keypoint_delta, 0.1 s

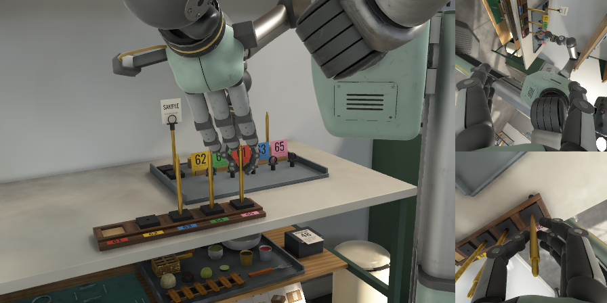R 20 389 1244, 0 100 0, 100 0 -4, 7, tips 0 -9 145, 23 22 146, 0 15 145, -23 22 147. L -5 77 590, 17 47 86, -9 -87 49, 126, tips 0 76 145, 23 -74 147, 0 -74 147, -23 -74 147. Base. Camera 527, -1 27 96, 100 3 0

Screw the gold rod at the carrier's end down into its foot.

R500500502509500507493500493t500509496i500500500m500490496r500500500 L500500500i500500500m500500500r500500500 B500500500
